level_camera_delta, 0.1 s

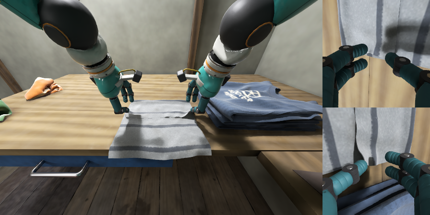R 109 186 322, -10 88 46, -1 -46 89, 24, tips 0 -21 145, 12 20 146, -12 20 146. L -118 186 321, 10 88 46, 0 46 -89, 24, tips 0 21 146, 12 -20 147, -12 -20 147. Base. Head 0 32. Camera 1065, 0 53 85, 100 0 0

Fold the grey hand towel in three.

R500488477507495509501t500500500i500500500m500500500 L499489477508505491501t500500500i500499500m500499500
